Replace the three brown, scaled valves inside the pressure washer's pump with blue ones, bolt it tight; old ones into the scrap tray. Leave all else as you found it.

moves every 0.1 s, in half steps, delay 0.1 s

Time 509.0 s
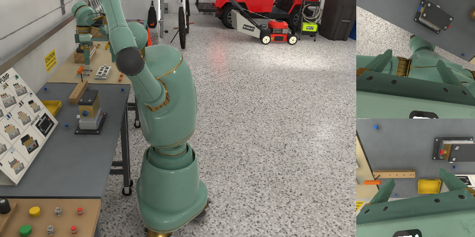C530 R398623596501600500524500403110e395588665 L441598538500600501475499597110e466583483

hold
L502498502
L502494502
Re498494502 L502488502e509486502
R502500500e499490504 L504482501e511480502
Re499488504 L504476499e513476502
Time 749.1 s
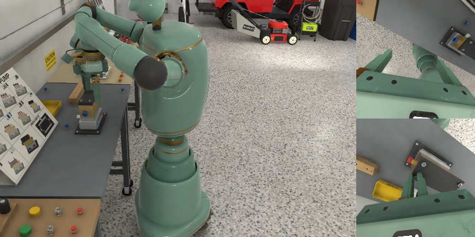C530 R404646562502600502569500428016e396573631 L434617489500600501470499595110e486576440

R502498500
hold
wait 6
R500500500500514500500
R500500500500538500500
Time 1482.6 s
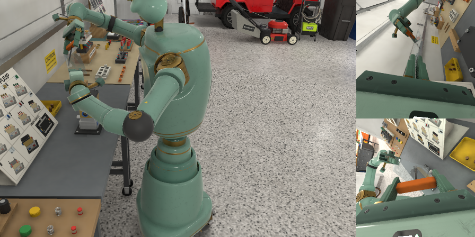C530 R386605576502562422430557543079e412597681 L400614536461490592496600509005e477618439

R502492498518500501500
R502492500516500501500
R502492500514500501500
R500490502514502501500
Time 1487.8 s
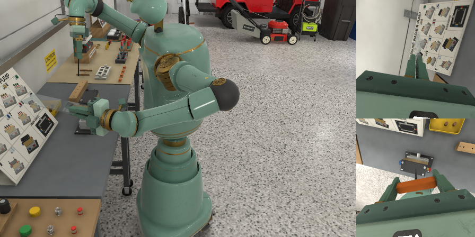C530 R400608557497598480460517590079e402569641 L419619464406501535501600501005e537592444

R528526456515512495500 L500500502500500500500
R528528454514510497500
R528528454512508498500
R530526454509508496500
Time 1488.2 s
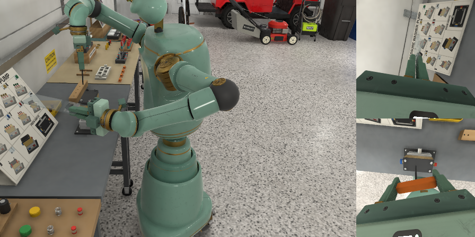C530 R406614547499600492469507595079e402567625 L419619464406501535501600500005e537592444

R532528455507508497500
R531530458508506499500
R526530463508506499500
R516526477
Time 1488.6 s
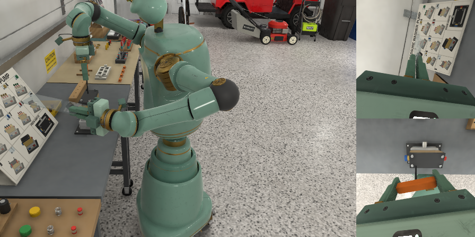C530 R412621537500600500474501597079e403568611 L419619464406501535501600500005e537592444

R507520493
R500510502
R500502502
L502498500
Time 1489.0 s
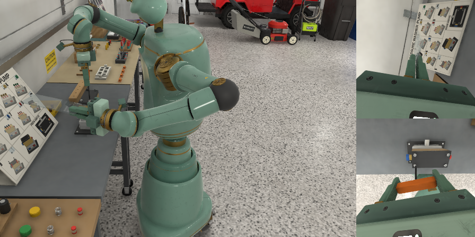C530 R413624535501600500475500597079e403571607 L419619464406501535501600500005e537592444

hold
hold
R500500500
hold
R502502498
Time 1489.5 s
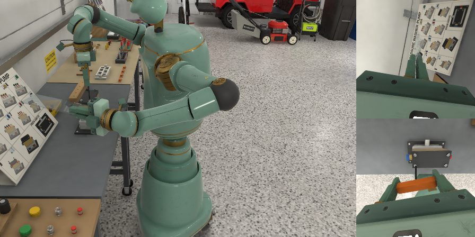C530 R413624535501600500475500597079e403571607 L419619464406501535501600500005e537592444

R504502497
hold
hold
R500500500
R500502500
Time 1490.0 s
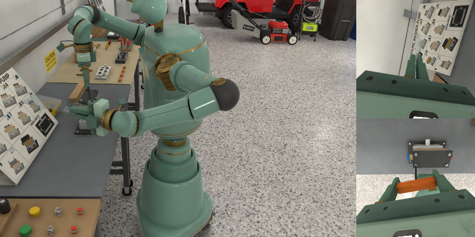C530 R414625534501600500475500597079e403571606 L419619464406501535501600500005e537592444

R502506500
R500506502
R500506502
R498506502
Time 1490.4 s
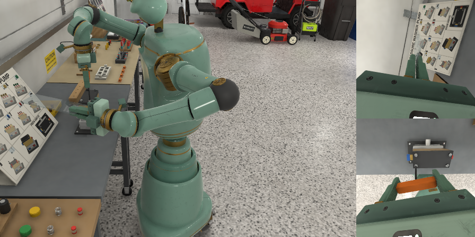C530 R413626534501600500475500597079e403572606 L419619464406501535501600500005e537592444

R500504500
hold
R500500500500500500500
hold
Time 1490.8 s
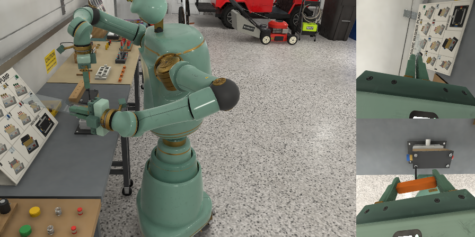C530 R413627534501600500475500597079e403572606 L419619464406501535501600500005e537592444

hold
hold
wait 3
R498502500500504500500
R500504500500506502500
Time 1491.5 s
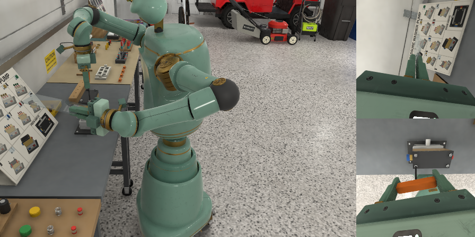C530 R413627534501600500475500597079e403572606 L419619464406501535501600500005e537592444

R500504500500508502500
R498506500500510500500
R498506500500510500500
R500506502498510502500
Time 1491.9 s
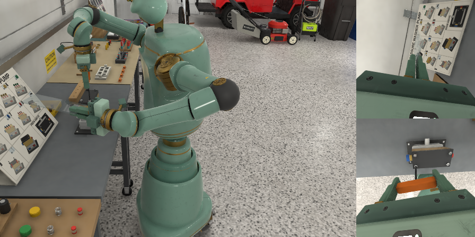C530 R413627534502600501481500598079e403572606 L419619464406501535501600500005e537592444

R500506502498510502500
R498508500500510500500
R500508498502508500500
R500506500500508500500
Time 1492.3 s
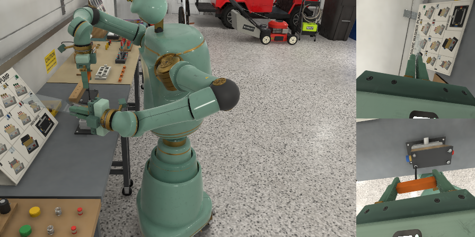C530 R413627535501600500488500599079e403572606 L419619464406501535501600500005e537592444

R498506500500510500500
R498506500500510500500
R500508500500510502500
R500508500500510502500
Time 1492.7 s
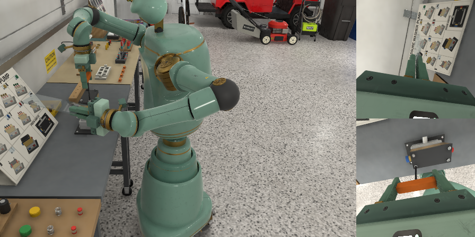C530 R413627535502600500494500600079e403573606 L419619464406501535501600500005e537592444

R498506500500510500500
R500506500500510500500
R498506500500508500500
R500508500500506502500
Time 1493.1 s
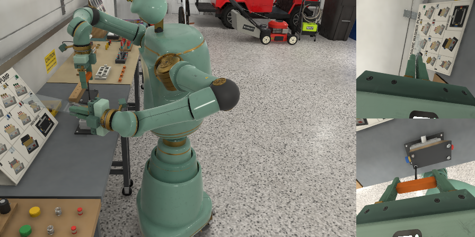C530 R413627535501600500501500600079e403573606 L419619464406501535501600500005e537592444

R500506500500506502500
hold
R500508500500504500500
hold
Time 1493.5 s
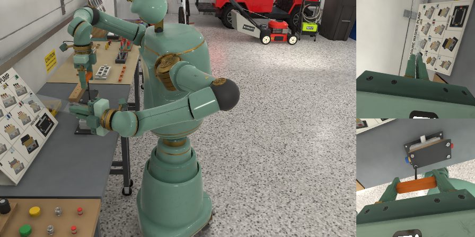C530 R413627535501600500504500600079e403573606 L419619464406501535501600500005e537592444

R500506500500504500500
R500506500500506500500
hold
R500508500500504500500
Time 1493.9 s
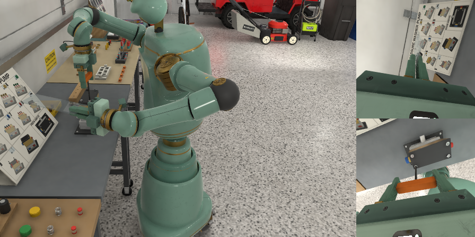C530 R413627535501600500507500600079e403573606 L419619464406501535501600500005e537592444

R500508500500504500500
R500506500500504500500
R500506500500506500500
hold
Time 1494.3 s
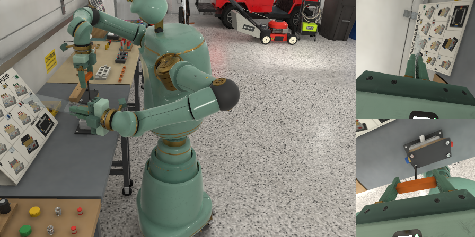C530 R413627535501600500508500600079e402573607 L419619464406501535501600500005e537592444

R500508500500504500500
R500508500500504500500
R500506500500504500500
R500506500500506500500
